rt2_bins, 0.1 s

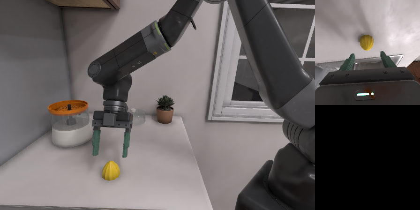R 466 343 78, -31 31 -90, -71 -71 0, 78. Camera 58 527 370, 71 -64 -31, -66 -75 3

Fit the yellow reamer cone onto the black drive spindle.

0 129 128 119 128 128 128 74
